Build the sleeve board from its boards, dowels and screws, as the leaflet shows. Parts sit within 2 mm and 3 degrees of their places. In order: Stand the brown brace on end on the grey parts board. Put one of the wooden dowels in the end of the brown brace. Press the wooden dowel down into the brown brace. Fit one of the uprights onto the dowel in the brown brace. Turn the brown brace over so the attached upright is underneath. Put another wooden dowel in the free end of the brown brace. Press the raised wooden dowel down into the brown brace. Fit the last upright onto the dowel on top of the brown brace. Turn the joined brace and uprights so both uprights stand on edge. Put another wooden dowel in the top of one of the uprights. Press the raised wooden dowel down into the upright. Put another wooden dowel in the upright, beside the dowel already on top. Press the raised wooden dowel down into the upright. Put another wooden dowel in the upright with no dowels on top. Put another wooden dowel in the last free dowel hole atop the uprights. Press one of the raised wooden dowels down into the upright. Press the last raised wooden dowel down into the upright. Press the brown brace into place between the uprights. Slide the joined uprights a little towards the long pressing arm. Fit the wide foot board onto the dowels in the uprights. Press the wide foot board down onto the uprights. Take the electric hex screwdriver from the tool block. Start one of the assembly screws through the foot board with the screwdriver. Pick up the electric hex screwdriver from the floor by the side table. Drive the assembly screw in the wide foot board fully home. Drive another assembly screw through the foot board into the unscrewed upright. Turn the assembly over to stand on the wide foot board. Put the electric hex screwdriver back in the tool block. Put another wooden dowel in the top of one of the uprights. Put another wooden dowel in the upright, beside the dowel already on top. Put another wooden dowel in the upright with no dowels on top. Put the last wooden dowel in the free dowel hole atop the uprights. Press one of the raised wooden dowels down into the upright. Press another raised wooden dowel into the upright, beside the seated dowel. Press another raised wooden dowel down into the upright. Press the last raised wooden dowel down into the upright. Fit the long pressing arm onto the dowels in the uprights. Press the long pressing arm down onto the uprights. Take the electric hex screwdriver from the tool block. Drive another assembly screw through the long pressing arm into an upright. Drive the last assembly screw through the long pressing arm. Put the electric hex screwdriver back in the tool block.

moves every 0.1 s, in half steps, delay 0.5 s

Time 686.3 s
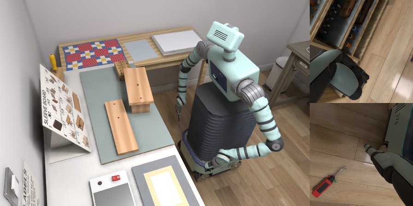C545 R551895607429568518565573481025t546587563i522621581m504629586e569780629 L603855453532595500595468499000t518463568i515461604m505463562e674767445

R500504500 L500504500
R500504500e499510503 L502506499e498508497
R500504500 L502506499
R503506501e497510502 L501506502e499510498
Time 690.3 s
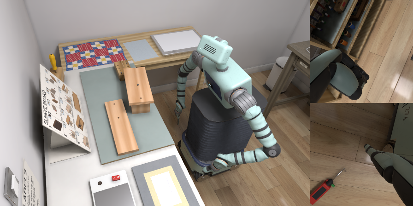C545 R551907607429568518565573481025t546587563i522621581m504629586e567794633 L603867453532595500595468499000t518463568i515461604m505463562e673778442

hold
hold
hold
hold
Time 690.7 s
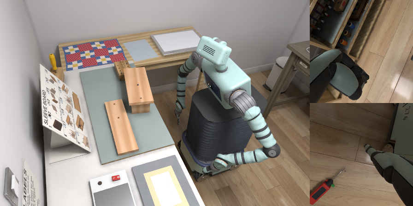C545 R551907607429568518565573481025t546587563i522621581m504629586e567794633 L603868453532595500595468499000t518463568i515461604m505463562e673779442

hold
hold
R500498500
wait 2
R502502499
R502506499
R500512500
R500518500
R501526497
R499532498e507526468
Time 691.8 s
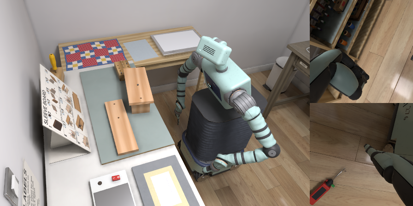C545 R551908607429568518565573481025t546587563i522621581m504629586e567794632 L603868453532595500595468499000t518463568i515461604m505463562e673779443

R499536498
R502536499 L500498500
R502528499
R503522501
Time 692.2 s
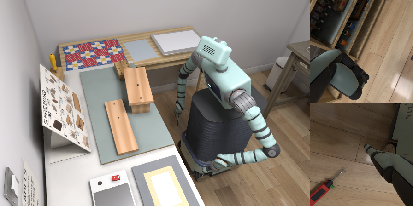C545 R551911607429568518565573481025t546587563i522621581m504629586e568797628 L603868453532595500595468499000t518463568i515461604m505463562e673779443

R503514501
R500506500
R500502500
hold
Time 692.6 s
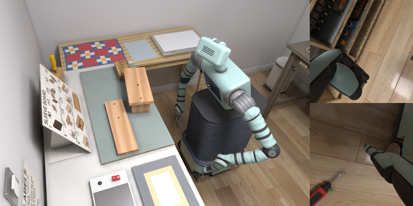C545 R551920606429568518565573481025t546587563i522621581m504629586e571803619 L603868453532595500595468499000t518463568i515461604m505463562e673779442

hold
L501498502
R504510502e499512503 L504510502e496508493
R508528502e498532513 L505528501501500497500e493524488
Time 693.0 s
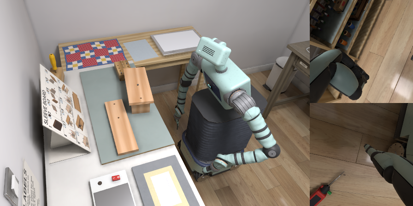C545 R551923606429568518565573481025t546587563i522621581m504629586e572804615 L603868453532595500595468499000t518463568i515461604m505463562e673779442

R508544502501500497500e497548518 L503542501e491538489
R502550503e496554514 L501548502e492542491
R498546501e494552510 L502546499e493542492
R496538498e494546517 L500538500e496538493
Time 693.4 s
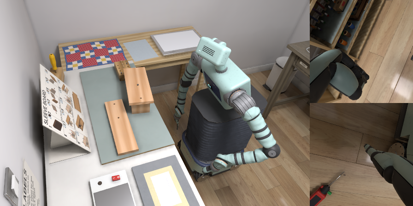C545 R551924607429568518565573481025t546587563i522621581m504629586e572805614 L603869453532595500595468499000t518463568i515461604m505463562e673780442

R494526497499500503500e491538533 L497526499e498532492
R491510496498500504500e493526539 L496510498499500503500e502520492
R492498498 L496496498
R496496500499500503500 L498494501
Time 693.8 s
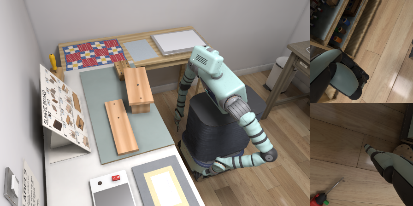C545 R553935607430569518567572482025t546587563i522621581m504629586e571817617 L604881453534594501594466499000t518463568i515461604m505463562e671789440

hold
hold
hold
R500498500
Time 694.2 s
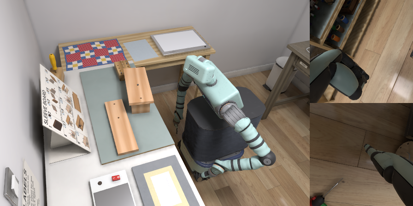C545 R551939606429569518566573481025t546587563i522621581m504629586e569822624 L603884453532595500595468499000t518463568i515461604m505463562e672793438

R497498502
R490500503
R484502505
R478502506
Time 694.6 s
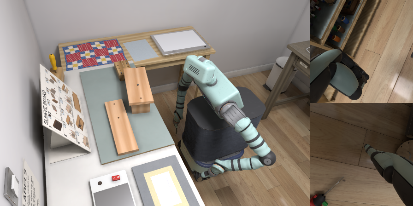C545 R551939606429568518565573481025t546587563i522621581m504629586e570822623 L603884453532595500595468499000t518463568i515461604m505463562e672793439

R475502508
R473504509
R471504510
R472502507
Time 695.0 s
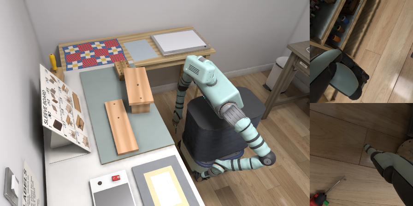C545 R548939607429568518565573481025t546587563i522621581m504629586e568822623 L603884453532595500595468499000t518463568i515461604m505463562e672793439

R474502506
R472504507
R473504509
R476502507
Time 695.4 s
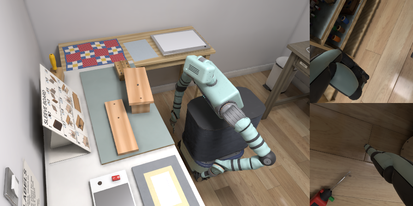C545 R542940609429568518565573481025t546587563i522621581m504629586e564823621 L603884453532595500595468499000t518463568i515461604m505463562e672793439

R482500506
R488500503
R493498504
hold
